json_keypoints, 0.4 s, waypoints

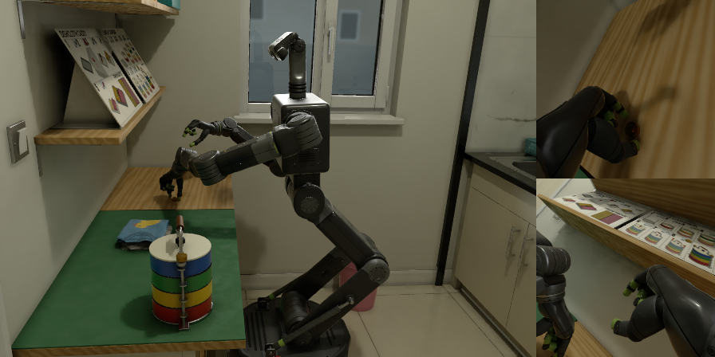R 422 -320 238, 67 47 -57, 47 33 82, 26, tips 15 18 124, 15 75 125, 7 43 74, -10 40 66, -22 39 59. L 481 -208 21, 0 0 -100, -67 74 0, 26, tips 15 -18 125, 15 -75 126, 7 -43 74, -10 -41 66, -21 -39 60. Base. Camera 305 1635 700, -11 -94 -31, -99 11 3
{"right": {"points": [341.9, -377.1, 307.3, 411.4, -327.9, 219.7, 433.0, -312.9, 257.1], "thumb": [14.9, 18.4, 124.5], "index": [15.4, 75.2, 125.4], "middle": [6.6, 43.1, 74.5], "ring": [-10.0, 39.9, 66.2], "little": [-21.6, 39.4, 59.3]}, "left": {"points": [481.3, -207.6, 140.7, 465.5, -191.2, 20.6, 496.3, -225.1, 20.7], "thumb": [14.7, -18.5, 124.5], "index": [15.1, -75.4, 125.7], "middle": [6.6, -43.3, 73.9], "ring": [-10.3, -40.8, 66.0], "little": [-21.2, -39.1, 59.9]}, "base": [0.0, 0.0, 0.000]}

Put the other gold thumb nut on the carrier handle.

{"right": {"points": [342.0, -376.7, 307.3, 411.4, -327.8, 219.4, 433.2, -312.6, 257.2], "thumb": [15.1, 18.8, 124.5], "index": [15.4, 75.0, 125.4], "middle": [6.6, 43.2, 73.7], "ring": [-10.0, 39.8, 66.2], "little": [-21.4, 39.3, 58.7]}, "left": {"points": [480.8, -207.3, 134.8, 465.0, -190.9, 14.8, 495.7, -224.7, 14.8], "thumb": [14.8, -18.3, 124.5], "index": [15.0, -75.5, 125.8], "ring": [-10.3, -40.7, 65.9], "little": [-21.1, -39.1, 60.0]}, "base": [-0.1, 0.1, 0.000]}
